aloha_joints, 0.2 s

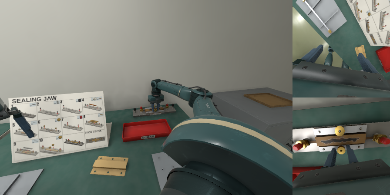R joints 65 76 -66 65 84 -88 19, 425 -608 876, -1 0 -100, -52 -86 0, 32. L joints 113 17 -92 79 -69 98 -117, 479 43 1088, 0 0 -100, 0 -100 0, 110. Torso joints 355. Base. Head -51 28. Camera 86 -71 1312, 55 -69 -47, -78 -63 0
[1.965, 0.294, -1.609, 1.382, -1.212, 1.715, -2.034, 1.00, 1.139, 1.324, -1.148, 1.129, 1.475, -1.538, 0.327, 0.29, 0.355, 0.000, 0.000, 0.000, -0.895, 0.484]

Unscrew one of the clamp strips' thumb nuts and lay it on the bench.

[1.965, 0.294, -1.609, 1.382, -1.212, 1.714, -2.035, 1.00, 1.120, 1.320, -1.121, 1.130, 1.463, -1.545, 0.826, 0.29, 0.355, 0.000, 0.000, 0.000, -0.894, 0.484]
